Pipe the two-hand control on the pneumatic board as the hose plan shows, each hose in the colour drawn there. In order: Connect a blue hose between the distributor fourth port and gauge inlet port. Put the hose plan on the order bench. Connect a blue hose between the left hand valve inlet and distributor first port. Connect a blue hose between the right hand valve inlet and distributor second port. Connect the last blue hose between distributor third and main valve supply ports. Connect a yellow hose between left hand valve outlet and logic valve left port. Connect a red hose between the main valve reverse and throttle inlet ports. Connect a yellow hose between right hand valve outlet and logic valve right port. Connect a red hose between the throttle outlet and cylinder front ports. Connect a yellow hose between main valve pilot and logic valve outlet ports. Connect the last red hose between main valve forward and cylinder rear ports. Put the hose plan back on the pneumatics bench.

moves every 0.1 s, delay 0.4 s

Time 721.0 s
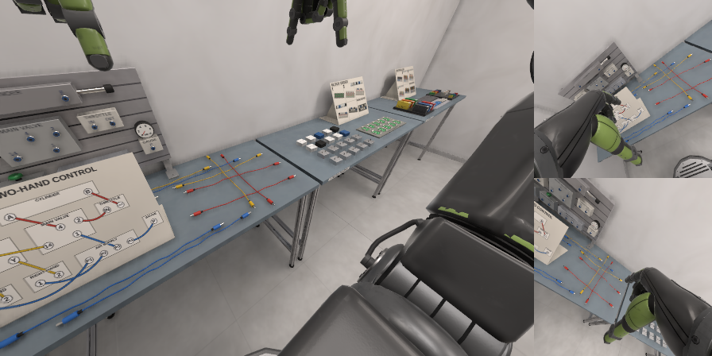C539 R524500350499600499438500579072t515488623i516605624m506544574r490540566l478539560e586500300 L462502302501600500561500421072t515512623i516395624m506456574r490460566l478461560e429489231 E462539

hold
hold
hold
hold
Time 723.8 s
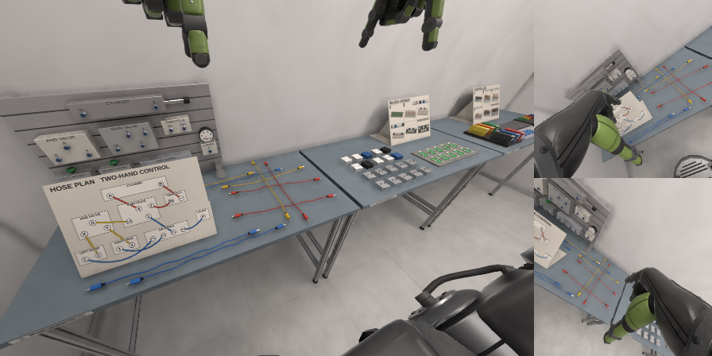C538 R563500338499600500466500594072t515488623i516605624m506544574r490540566l478539560e607500270 L488502311501600500534499406072t515512623i516395624m506456574r490460566l478461560e437489254 E480538

hold
hold
hold
hold
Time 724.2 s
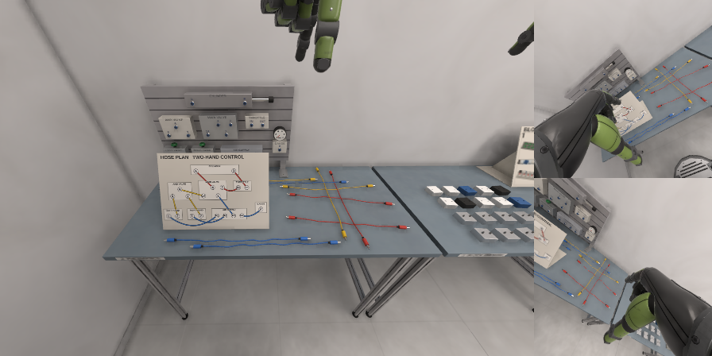C538 R595500314499600500497500600072t515488623i516605624m506544574r490540566l478539560e615500236 L515502312501600499502499400072t515512623i516395624m506456574r490460566l478461560e449489274 E499537

hold
R499499498
R502501497500501500500
R507504496499502501500
R513508495499504501500
R518513493498505501500e510509492
R523518491497506502500
R527523490497508502500
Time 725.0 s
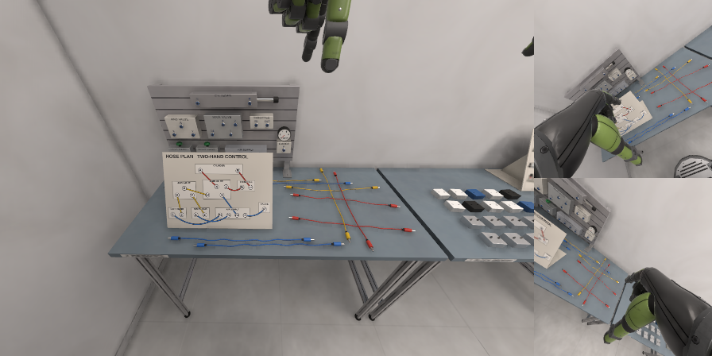C538 R597501311499600500500500600072t515488623i516605624m506544574r490540566l478539560e616501233 L517502312501600499500499400072t515512623i516395624m506456574r490460566l478461560e450489275 E500537

R529530490496508503500e515522489
R529536489494508503500
R528541489493508504500e517528491
R525547491493507504500
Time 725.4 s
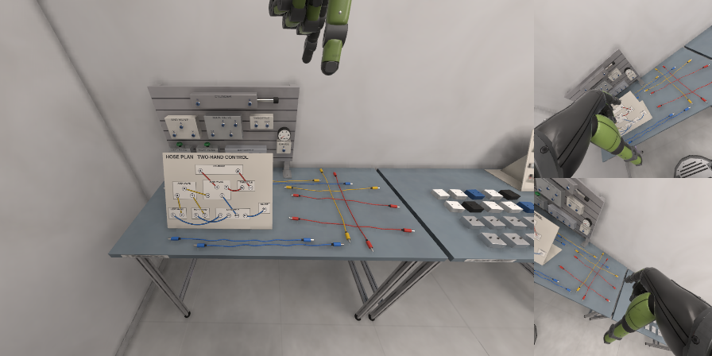C538 R605507309496600497507503600072t515488623i516605624m506544574r490540566l478539560e620505230 L518502311501600499500499400072t515512623i516395624m506456574r490460566l478461560e450489276 E500537

R520553493492506504500e518537497
R513559496491505504500
R506561500491503503500e514540505
R499562504490501502500
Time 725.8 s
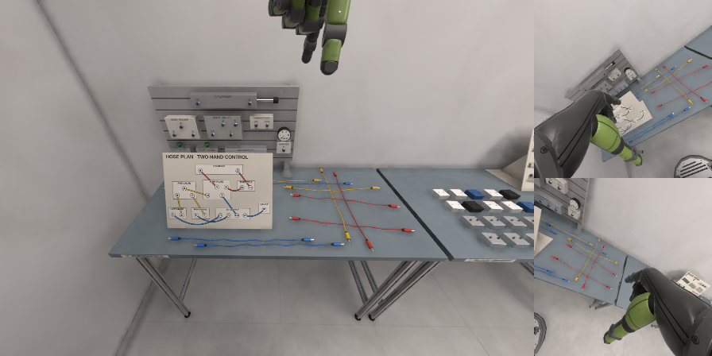C538 R618523305490599490519512597072t515488623i516605624m506544574r490540566l478539560e627516226 L517502312501600499500499400072t515512623i516395624m506456574r490460566l478461560e450489276 E500537

R493562508490500501500e510540516 L498499499
R488562512491500500500e508542522
R483559517492499498500
R480559519492499495500e501537531
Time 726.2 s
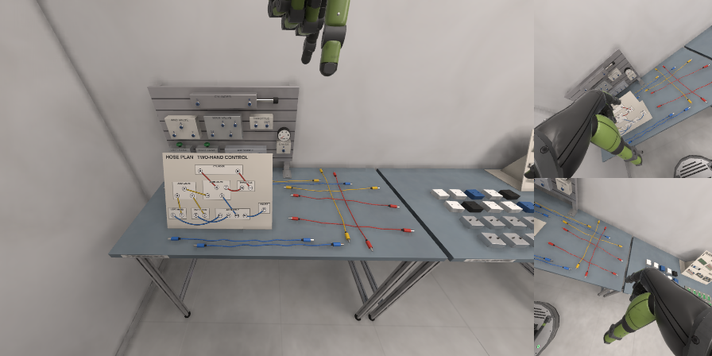C538 R624548303483596479525525594072t515488623i516605624m506544574r490540566l478539560e634534226 L517503312501600499500499400072t515512623i516395624m506456574r490460566l478461560e449489276 E500537

R477555521493499493500e498534534 Le502499500
R474551523495498491500e494528536
R470545524497496490500e492524536
R467541522498495489500e489520536
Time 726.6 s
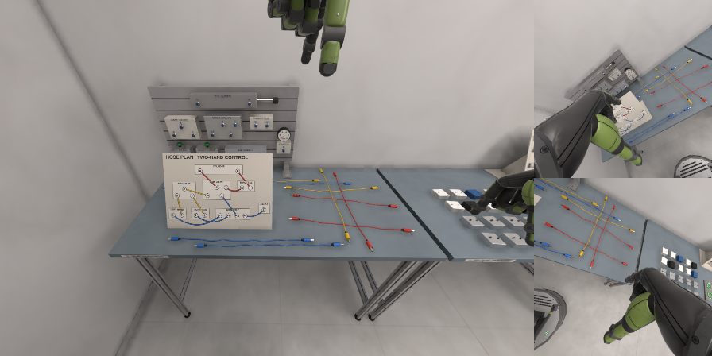C538 R620575308482592466525537589072t515488623i516605624m506544574r490540566l478539560e637550234 L517503312501600499500499400072t515512623i516395624m506456574r490460566l478461560e449489276 E500537

R465535522500494487500e487517536
R463530522502492486500e485513536
R462525521504491486500e484510535
R462519519506491487500e483507533
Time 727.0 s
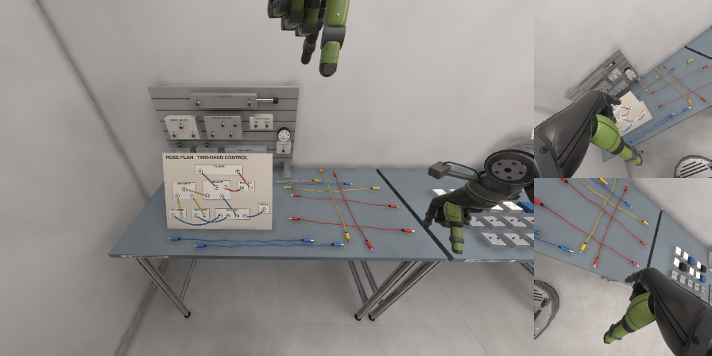C538 R610597317495590458527542587072t515488623i516605624m506544574r490540566l478539560e635564250 L517502312501600499500499400072t515512623i516395624m506456574r490460566l478461560e449489275 E500537

R463514517508490487500e482504532
R465509516509490488500e482501529
R466505514509490489500e481499527
R468503512509490490500e481497525
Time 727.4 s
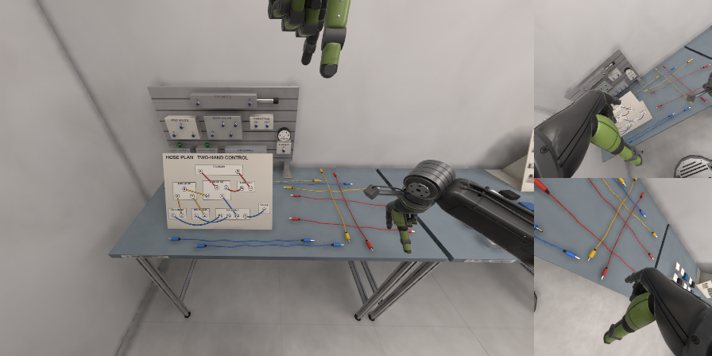C538 R597610326514590459525537590072t515488623i516605624m506544574r490540566l478539560e628570266 L517503311501600499500499400072t515512623i516395624m506456574r490460566l478461560e450489275 E500537

R470502511509491490500e483496522
R474500509508491492500
R477498507508492493500e486495516
R481499505507494494500
